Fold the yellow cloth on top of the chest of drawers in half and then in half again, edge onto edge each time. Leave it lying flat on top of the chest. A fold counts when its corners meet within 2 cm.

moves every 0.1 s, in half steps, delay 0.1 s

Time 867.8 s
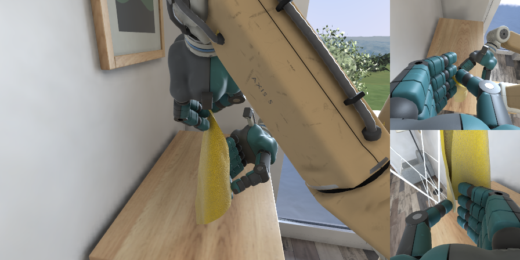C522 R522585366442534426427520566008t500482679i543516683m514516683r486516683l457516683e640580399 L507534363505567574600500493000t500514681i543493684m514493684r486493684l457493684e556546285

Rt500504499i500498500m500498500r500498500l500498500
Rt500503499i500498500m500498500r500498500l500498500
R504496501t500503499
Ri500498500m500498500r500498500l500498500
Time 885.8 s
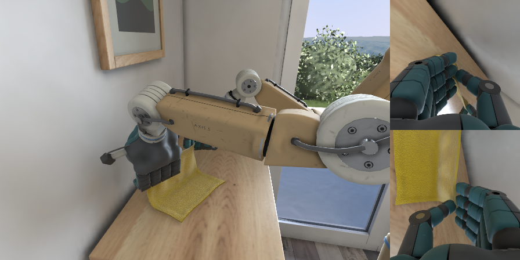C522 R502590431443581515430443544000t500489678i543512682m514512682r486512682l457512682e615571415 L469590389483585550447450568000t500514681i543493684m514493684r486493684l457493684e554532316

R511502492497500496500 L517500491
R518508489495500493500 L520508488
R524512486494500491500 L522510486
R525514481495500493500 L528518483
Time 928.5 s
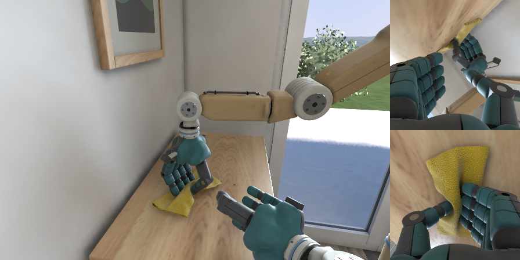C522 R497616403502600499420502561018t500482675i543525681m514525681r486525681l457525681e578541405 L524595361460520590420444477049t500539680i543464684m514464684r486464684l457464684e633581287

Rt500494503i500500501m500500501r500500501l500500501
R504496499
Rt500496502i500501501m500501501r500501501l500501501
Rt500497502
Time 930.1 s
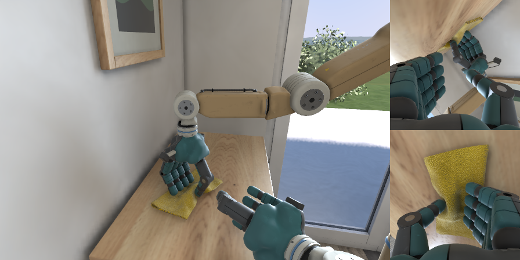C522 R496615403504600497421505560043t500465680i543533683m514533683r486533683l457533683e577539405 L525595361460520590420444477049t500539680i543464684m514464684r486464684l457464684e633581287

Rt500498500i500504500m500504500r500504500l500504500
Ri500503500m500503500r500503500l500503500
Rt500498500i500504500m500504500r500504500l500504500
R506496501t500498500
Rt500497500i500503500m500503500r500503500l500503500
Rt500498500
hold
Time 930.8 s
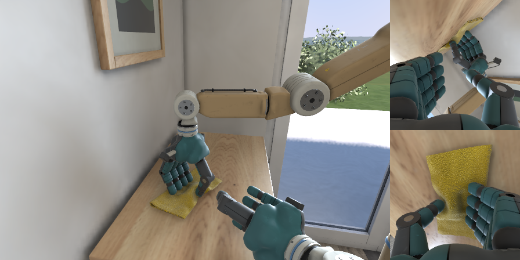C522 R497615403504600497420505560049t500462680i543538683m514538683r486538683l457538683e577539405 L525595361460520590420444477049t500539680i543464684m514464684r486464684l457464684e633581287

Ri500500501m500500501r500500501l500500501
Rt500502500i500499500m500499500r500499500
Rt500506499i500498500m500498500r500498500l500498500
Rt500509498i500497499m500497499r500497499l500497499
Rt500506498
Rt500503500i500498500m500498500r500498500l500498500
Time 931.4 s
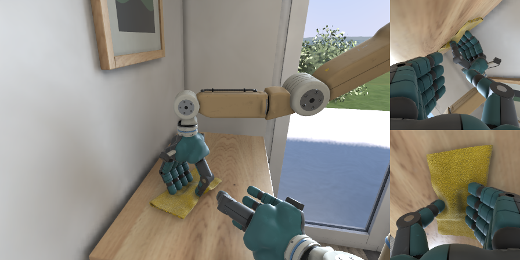C522 R496615403503600497420505560046t500465680i543537683m514537683r486537683l457537683e577539405 L525595361460520590420444477049t500539680i543464684m514464684r486464684l457464684e633581287

hold
R506496499t500500501
R502496502497500496500i500499500m500499500r500499500l500499500
R498496502495498493500
R498494502495498493500i500499500m500499500r500499500l500499500
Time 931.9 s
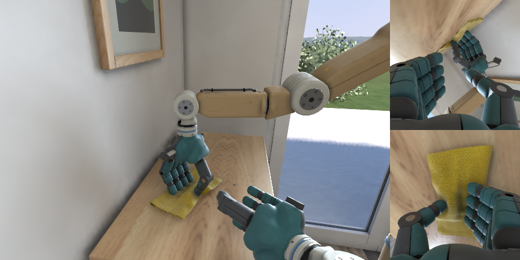C522 R496615403505600496421506560042t500467679i543535683m514535683r486535683l457535683e576538406 L525595361460520590420444477049t500539680i543464684m514464684r486464684l457464684e633581287

R503494504495500495500
R509494503
hold
R514500500503500504500
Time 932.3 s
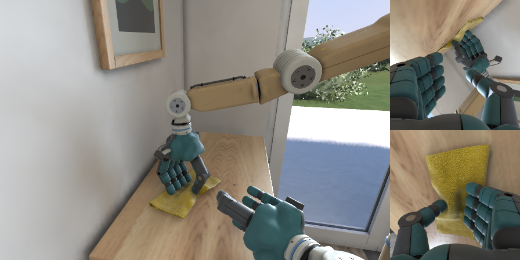C522 R494614404509599493420511560040t500467680i543534683m514534683r486534683l457534683e569524405 L524595361460520590420444477049t500539680i543464684m514464684r486464684l457464684e633581287

R516498499506500509500
R520502497508500513500
R518504497510500512500
R511504496510500510500
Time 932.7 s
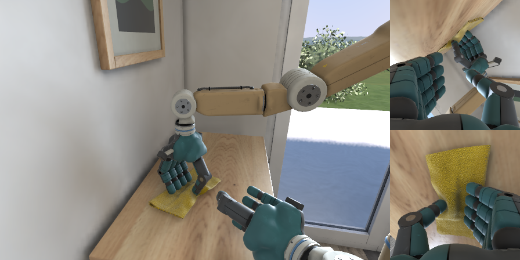C522 R495615404503600497420504560041t500467680i543534683m514534683r486534683l457534683e577539406 L525595361460520590420444477049t500539680i543464684m514464684r486464684l457464684e633581287

R508502499508500509500
R508502499505500505500
R508502499503500504500
hold
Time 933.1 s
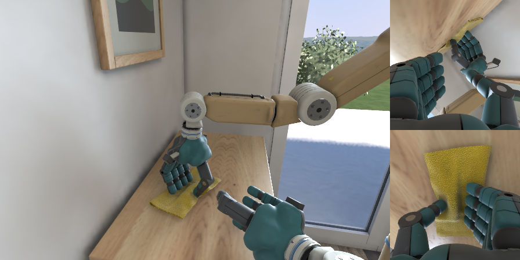C522 R496616404496600503420495560041t500467680i543534683m514534683r486534683l457534683e582546404 L525595361460520590420444477049t500539680i543464684m514464684r486464684l457464684e633581287

R506502501
hold
Ri500499500m500499500r500499500l500499500
hold
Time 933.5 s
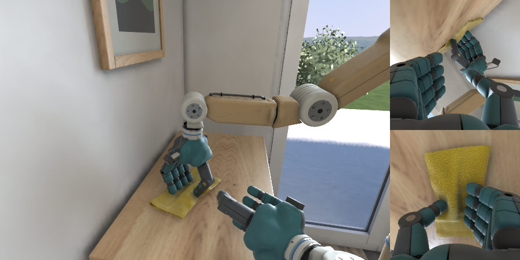C522 R496616404495600503420494560040t500468679i543534683m514534683r486534683l457534683e582547403 L525595361460520590420444477049t500539680i543464684m514464684r486464684l457464684e633581287

R504502501t500498500
R503504504t500495501i500501500m500501500r500501500l500501500
R501504504t500494501i500502500m500502500r500502500l500502500
R501504504t500492501i500504500m500504500r500504500l500504500
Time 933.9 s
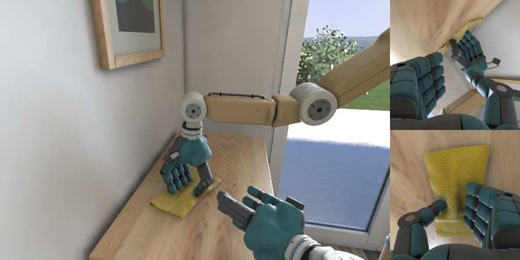C522 R496616404495600503420494560042t500466680i543534683m514534683r486534683l457534683e582546404 L525595361460520590420444477049t500539680i543464684m514464684r486464684l457464684e633581287

R501504504t500492500m500504500r500505500l500505500
R501504506500502500500t500491500i500504500m500504500r500505500l500505500
R503504504t500490500i500504500m500504500r500505500l500506500
R503502504t500490501i500504500m500504500r500505500l500507500
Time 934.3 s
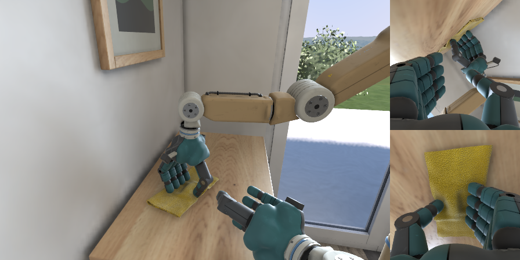C522 R494616405496600503420495560053t500460679i543538683m514538683r486538683l457538683e580544404 L524595361460520590420444477049t500539680i543464684m514464684r486464684l457464684e633581287

R503502504t500489501i500505500m500505500r500506500l500508500
R503502504500500500500t500489501i500505500m500506500r500507500l500509500
R503502504i500505501r500506501
Ri500502501m500503501r500505501l500506501
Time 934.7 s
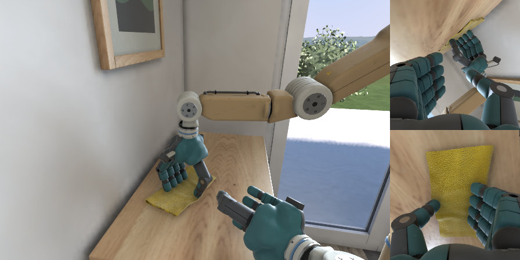C522 R493616406496600503420496560067t500451680i543544683m514544683r486544683l457544683e579542405 L525595361460520590420444477049t500539680i543464684m514464684r486464684l457464684e633581287

Rm500502501
Rt500502500i500499500m500499500r500499500l500499500
Rt500503500
hold
Rt500503500
R510502498t500503500i500499500m500499500r500499500l500499500
R511502496t500503500
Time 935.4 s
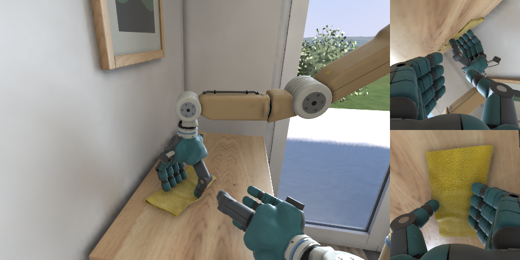C522 R493616406496600503420496560069t500450680i543546684m514546684r486546684l457546684e578541405 L525595361460520590420444477049t500539680i543464684m514464684r486464684l457464684e633581287

R515502495
R519502493t500503500i500498500m500498500r500498500l500498500
R521502490
R521502490i500497500m500497500r500497500l500497500
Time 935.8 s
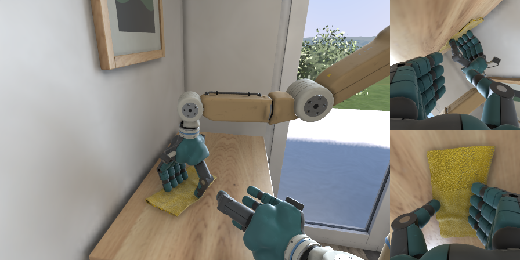C522 R494616405496600503420495560066t500454680i543545684m514545684r486545684l457545684e580544404 L524595361460520590420444477049t500539680i543464684m514464684r486464684l457464684e633581287

R520502488t500501500
R520502488t500501500i500497500m500497500r500497500l500497500
R519502491t500501500
R517502493t500501501i500498500m500498500r500498500l500498500
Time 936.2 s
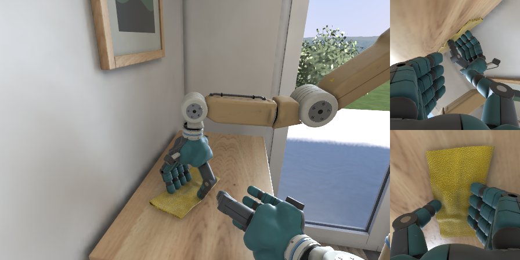C522 R497616403496600503420495560061t500456680i543543684m514543684r486543684l457543684e583547403 L525595361460520590420444477049t500539680i543464684m514464684r486464684l457464684e633581287

R515502493i500498500m500498500r500498500l500498500
R513502496t500501501i500498500m500498500r500498500l500498500
R510500498497500496500t500501500i500497500m500497500r500497500l500497500
R506496501494500491500t500501500
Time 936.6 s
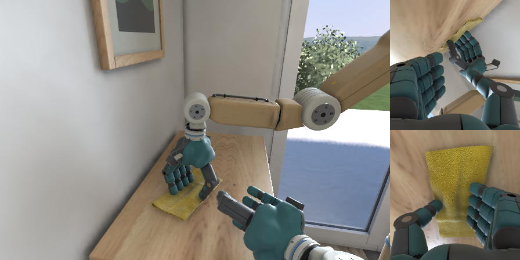C522 R498616402496600503420495560057t500458680i543541684m514541684r486541684l457541684e584549402 L525595361460520590420444477049t500539680i543464684m514464684r486464684l457464684e633581287

R503494504492500487500t500501500i500497500m500497500r500497500l500497500
R499494504489500486500t500502500
R498494502487500484500
R503492504487500486500t500502500i500498500m500498500r500498500l500498500
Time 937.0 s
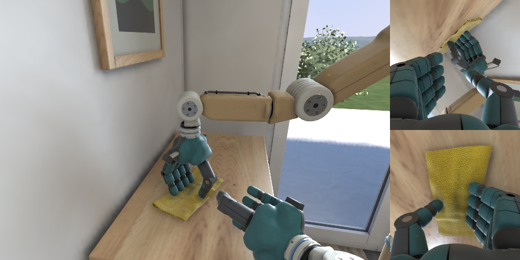C522 R498615402503600499420503560054t500459680i543539684m514539684r486539684l457539684e578541405 L525595361460520590420444477049t500539680i543464684m514464684r486464684l457464684e633581287

R504494501490500490500t500502500i500498500m500498500r500498500l500498500
R508494501t500502500e454410494
R514494498498500498500t500504500i500496500m500496500r500496500l500496500e477448494
Rt500505500i500495500m500495500r500495500l500495500e492484499
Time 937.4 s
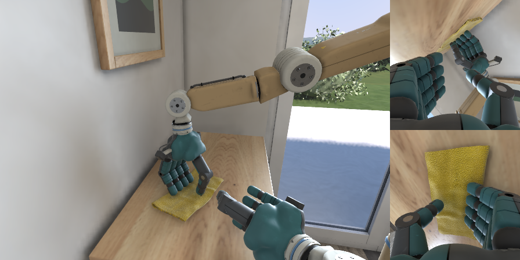C522 R497614403512599492421515560049t500461680i543536683m514536683r486536683l457536683e568521405 L525595361460520590420444477049t500539680i543464684m514464684r486464684l457464684e633581287

R516496497498500500500
Rt500505500i500495500m500495500r500495500l500495500
Rt500505500
Rt500501500i500499500m500499500r500499500l500499500
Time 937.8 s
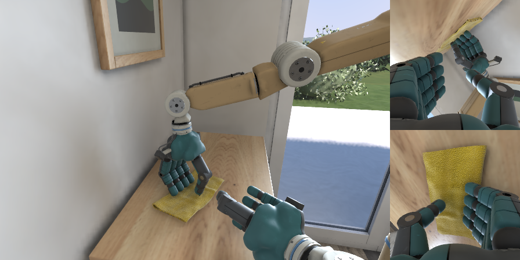C522 R496614403512599491421515560040t500465680i543531683m514531683r486531683l457531683e567519405 L525595361460520590420444477049t500539680i543464684m514464684r486464684l457464684e633581287

Rt500502500i500499500m500499500r500499500l500499500
Rt500502500
hold
R514492500
Rt500502500i500499500m500499500r500499500l500499500
hold
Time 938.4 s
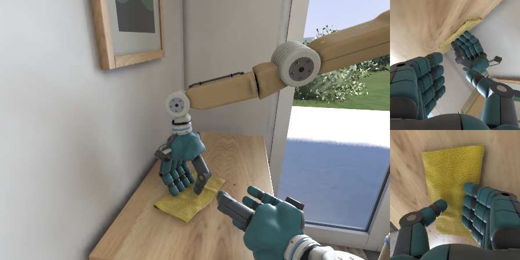C522 R496614403512599491421515560034t500469680i543528683m514528683r486528683l457528683e567519405 L525595361460520590420444477049t500539680i543464684m514464684r486464684l457464684e633581287

Ri500499500m500499500r500499500l500499500
hold
R514494498500500502500e502514502
R511494496503498504500t500499500i500501500m500501500r500501500l500501500e515540504
R511492492505496505500t500496500i500504500m500504500r500504500l500504500
R515488491506496509500t500494500i500505500m500505500r500505500l500505500
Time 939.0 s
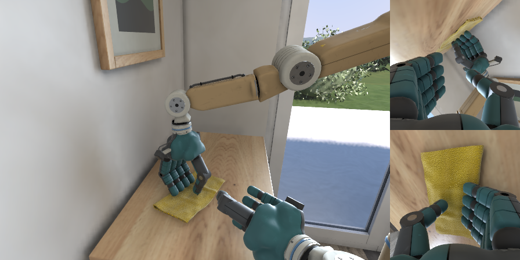C522 R496614403511599492421514559031t500470680i543527683m514527683r486527683l457527683e569523405 L525595361460520590420444477049t500539680i543464684m514464684r486464684l457464684e633581287

R521478494508502511500
R526470498510512510500t500494500i500505500m500505500r500505500l500505500
R522462498510528510500
R518460501510550508500t500495500i500504500m500504500r500504500l500504500
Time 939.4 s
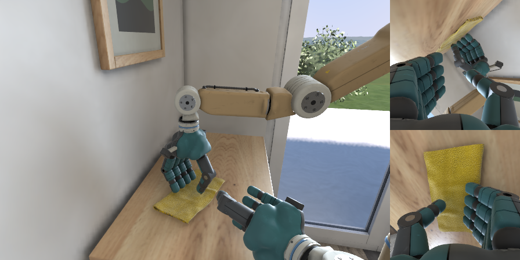C522 R498610402503600497422504562042t500465680i543533683m514533683r486533683l457533683e580543405 L525595361460520590420444477049t500539680i543464684m514464684r486464684l457464684e633581287

R514464502507568505500t500495500i500504500m500504500r500504500l500504500
R510474500504574501500t500495500i500504500m500504500r500504500l500504500
R510484500502574500500t500496500i500504500m500504500r500504500l500504500
R514490502502574498500t500496500i500503500m500503500r500503500l500503500
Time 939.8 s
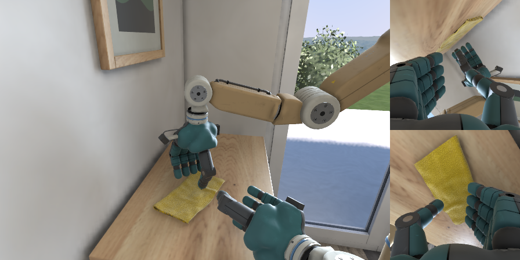C522 R501604402499600503457497590052t500460680i543538683m514538683r486538683l457538683e584548403 L525595361460520590420444477049t500539680i543464684m514464684r486464684l457464684e633581287

R516494501499574496500t500495500i500504500m500504500r500504500l500504500
R512492500500574498500
R506486501502572500500t500495500i500504500m500504500r500504500l500504500
R498480500502572500500i500504500m500504500r500504500l500504500
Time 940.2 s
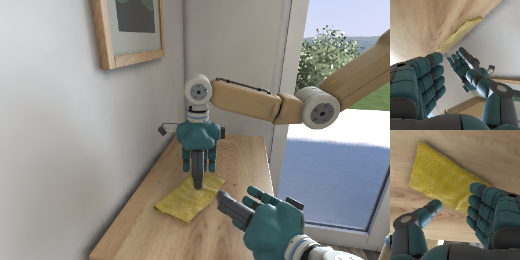C522 R503603402502600503513496599060t500456680i543542683m514542683r486542683l457542683e584548403 L525595361460520590420444477049t500539680i543464684m514464684r486464684l457464684e633581287

R494476499500564502500t500496500i500504500m500504500r500504500l500504500
R494478499500546502500
R496484501500528502500
R500492500500512502500
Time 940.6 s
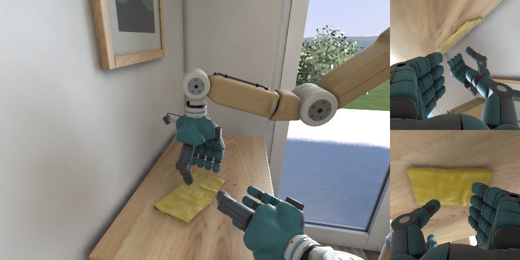C522 R502599402503600503556496583067t500452680i543546683m514546683r486546683l457546683e582546403 L525595361460520590420444477049t500539680i543464684m514464684r486464684l457464684e633581287

hold
R504496499
hold
R500508500498496500500i500499500m500499500r500499500l500499500
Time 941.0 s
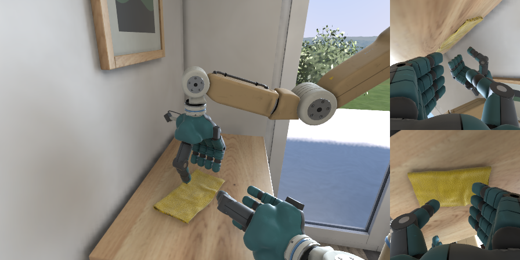C522 R501598402502600503560496580069t500452680i543546683m514546683r486546683l457546683e582546403 L525595361460520590420444477049t500539680i543464684m514464684r486464684l457464684e633581287

R490536500496488501500
R484560499494486503500
R490570500496490503500
R498562500
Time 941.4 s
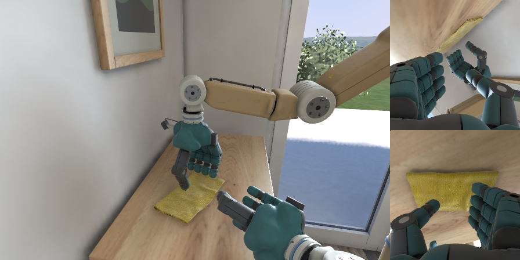C522 R499606402502600501555498584068t500451680i543546683m514546683r486546683l457546683e581544404 L525595361460520590420444477049t500539680i543464684m514464684r486464684l457464684e633581287

R504542499
R504518499
R506506499
hold
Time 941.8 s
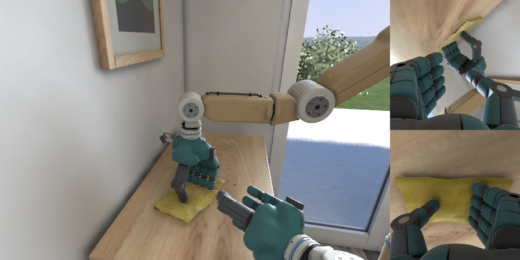C522 R498616402501600501553499585068t500451680i543545683m514545683r486545683l457545683e580544404 L525595361460520590420444477049t500539680i543464684m514464684r486464684l457464684e633581287

hold
R504502499t500502500i500499500m500499500r500499500l500499500
hold
Rt500505500i500498500m500498500r500498500l500498500
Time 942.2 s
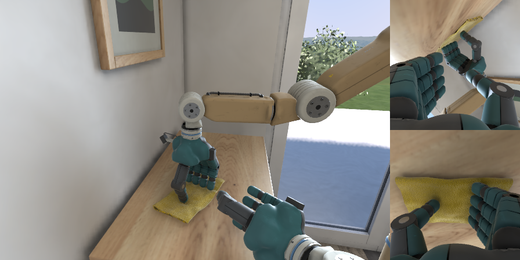C522 R498616402501600501553499585068t500452680i543545683m514545683r486545683l457545683e580544404 L525595361460520590420444477049t500539680i543464684m514464684r486464684l457464684e633581287

Rt500509499i500496500m500496500r500496500l500496500
Rt500509499
Rt500509499i500495500m500495500r500495500l500495500
Rt500508500i500495500m500495500r500495500l500495500
Rt500507500i500495500m500495500r500495500l500495500
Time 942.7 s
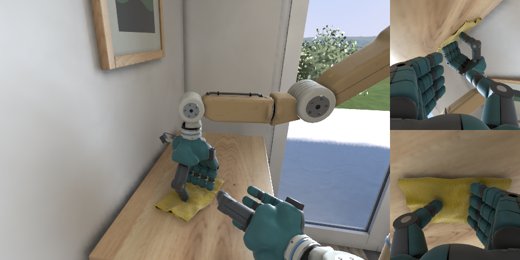C522 R498616402501600501553499585058t500459679i543542683m514542683r486542683l457542683e580544404 L525595361460520590420444477049t500539680i543464684m514464684r486464684l457464684e633581287

Rt500506500i500495500m500495500r500495500l500495500
R506502499500500500500t500506499i500494499m500494499r500494499l500494499
Rt500506499i500494499m500494499r500494499l500494499
hold
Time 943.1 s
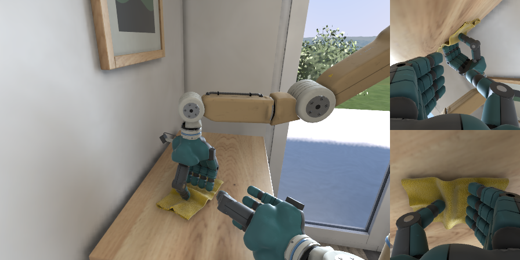C522 R498616402501600501553498585047t500465679i543537683m514537683r486537683l457537683e580544403 L525595361460520590420444477049t500539680i543464684m514464684r486464684l457464684e633581287

Rt500505499i500496500m500496500r500496500l500496500
hold
Rt500504500i500497500m500497500r500497500l500497500
Rt500504500i500497500m500497500r500497500l500497500
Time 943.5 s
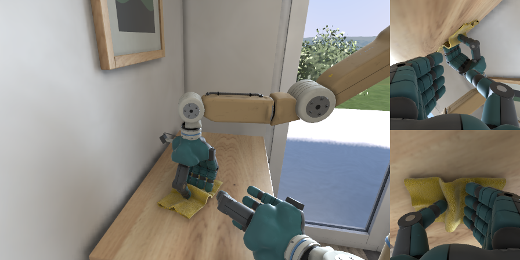C522 R498616402501600501553498585037t500470678i543532683m514532683r486532683l457532683e580544403 L525595361460520590420444477049t500539680i543464684m514464684r486464684l457464684e633581287

Ri500497500m500497500r500497500l500497500
Rt500503500i500497500m500497500r500497500l500497500
R506500497500500500500t500503500i500497500m500497500r500497500l500497500
Rt500503500i500497500m500497500r500497500l500497500
Rt500503500i500497500m500497500r500497500l500497500
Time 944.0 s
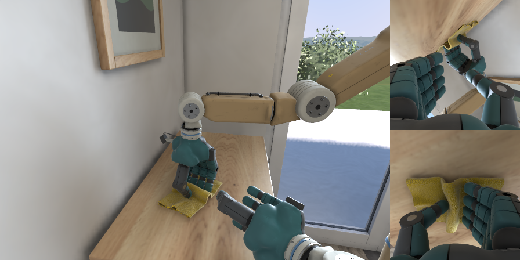C522 R498616402501600502553498585030t500473678i543529683m514529683r486529683l457529683e580544403 L525595361460520590420444477049t500539680i543464684m514464684r486464684l457464684e633581287

Rt500503500i500497500m500497500r500497500l500497500
Rt500503500i500497500m500497500r500497500l500497500
Rt500503500
Rt500503500i500497500m500497500r500497500l500497500
Rt500503500
Rt500503500i500497500m500497500r500497500l500497500
hold
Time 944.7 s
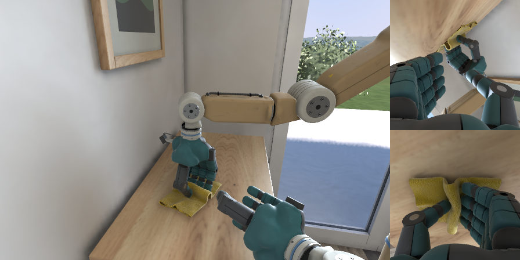C522 R498616402501600502553498585019t500478678i543523682m514523682r486523682l457523682e580544403 L525595361460520590420444477049t500539680i543464684m514464684r486464684l457464684e633581287

Rt500503500i500497500m500497500r500497500l500497500
hold
R506498501t500503499i500498500m500498500r500498500l500498500
Rt500503499i500498500m500498500r500498500l500498500
R506498499i500498500m500498500r500498500l500498500
R506494499i500498500m500498500r500498500l500498500
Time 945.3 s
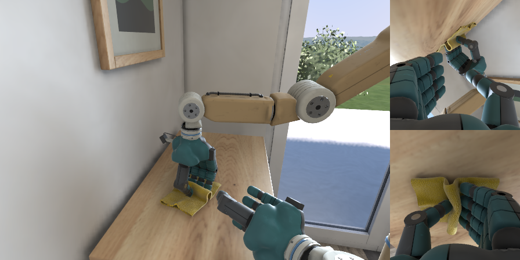C522 R498616402501600502553498585013t500481678i543520682m514520682r486520682l457520682e580544403 L525595361460520590420444477049t500539680i543464684m514464684r486464684l457464684e633581287

Rt500503500
R504492499i500498500m500498500r500498500l500498500
R504488499
R504484499t500503500i500498500m500498500r500498500l500498500
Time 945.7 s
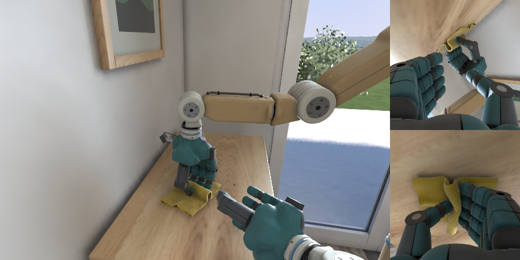C522 R498615402501600501553498585010t500483678i543519683m514519683r486519683l457519683e581544403 L525595361460520590420444477049t500539680i543464684m514464684r486464684l457464684e633581287

R504482501i500498500m500498500r500498500l500498500
R504478501
R504476501t500503499i500498500m500498500r500498500l500498500
R504476499t500504499i500497500m500497500r500497500l500497500
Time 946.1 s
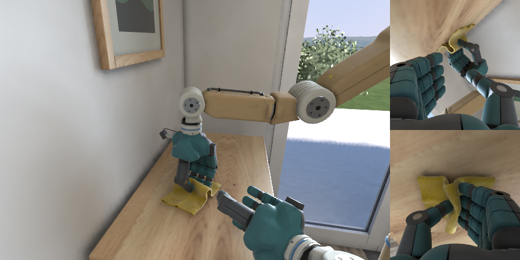C522 R498611402501600501554498584008t500483678i543518683m514518683r486518683l457518683e581544403 L525595361460520590420444477049t500539680i543464684m514464684r486464684l457464684e633581287

R504480499
R504484499
R504490499t500505499i500497499m500497499r500497499l500497499
R504494499
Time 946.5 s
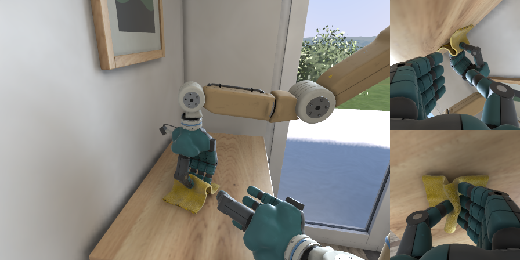C522 R498608402501600501554498584007t500484678i543516683m514516683r486516683l457516683e581544404 L525595361460520590420444477049t500539680i543464684m514464684r486464684l457464684e633581287

hold
hold
R504488499
R504478497
R501466496498500500500
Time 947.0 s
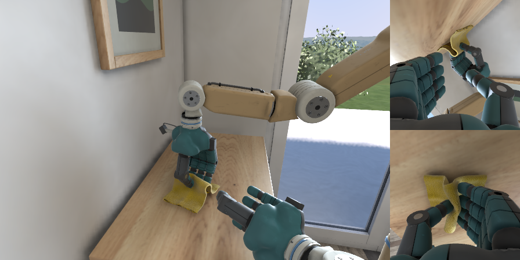C522 R498607402501600501554498584006t500484679i543516683m514516683r486516683l457516683e581544404 L525595361460520590420444477049t500539680i543464684m514464684r486464684l457464684e633581287

R501454496
R501446496496500503500
R501446494496500503500
R501450494496500501500
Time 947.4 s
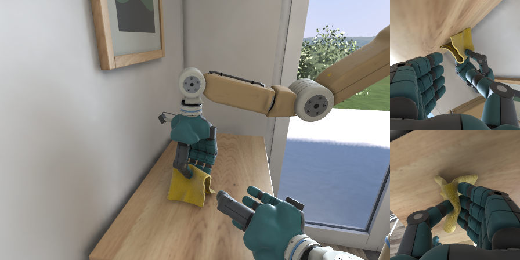C522 R497597401499600499554501584006t500484679i543516683m514516683r486516683l457516683e580543404 L525595361460520590420444477049t500539680i543464684m514464684r486464684l457464684e633581287

R501452494496500501500
R501462496
R502474498498500502500
hold
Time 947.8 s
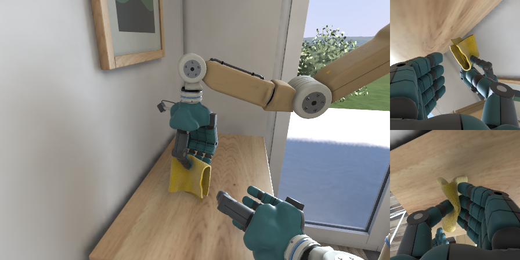C522 R497589400499600497554503584006t500484679i543516683m514516683r486516683l457516683e579541405 L525595361460520590420444477049t500539680i543464684m514464684r486464684l457464684e633581287

R504496499t500505498
hold
hold
hold
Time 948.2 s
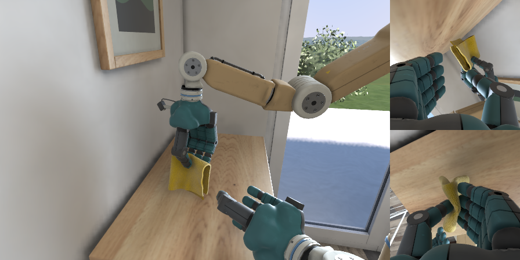C522 R497588400498600497554504584006t500484679i543516683m514516683r486516683l457516683e579541405 L525595361460520590420444477049t500539680i543464684m514464684r486464684l457464684e633581287

hold
hold
hold
hold
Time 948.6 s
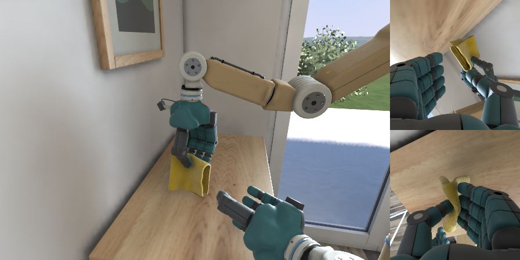C522 R497588400498600497554504584006t500484679i543516683m514516683r486516683l457516683e579541405 L525595361460520590420444477049t500539680i543464684m514464684r486464684l457464684e633581287

hold
hold
hold
hold
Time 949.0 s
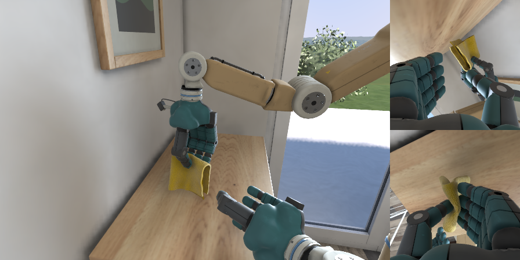C522 R497588400498600497554504584006t500484679i543516683m514516683r486516683l457516683e579541405 L525595361460520590420444477049t500539680i543464684m514464684r486464684l457464684e633581287

hold
hold
hold
hold
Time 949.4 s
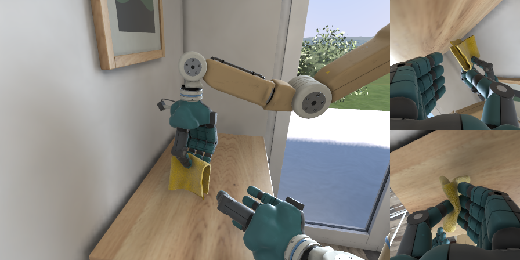C522 R497588400498600497554504584006t500484679i543516683m514516683r486516683l457516683e579541405 L525595361460520590420444477049t500539680i543464684m514464684r486464684l457464684e633581287

hold
hold
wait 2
R502494498494500503500
R499492496485500509500
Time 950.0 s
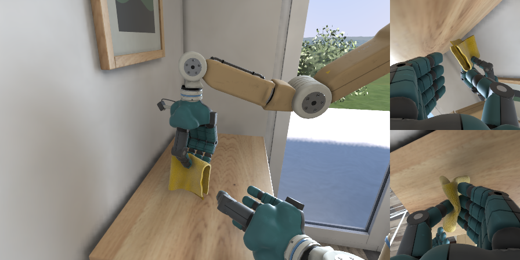C522 R497588400498600497554504584006t500484679i543516683m514516683r486516683l457516683e579541405 L525595361460520590420444477049t500539680i543464684m514464684r486464684l457464684e633581287

R497490494476500516500
R497490492467500522500
R501496492460498525500
R505502491455498524500
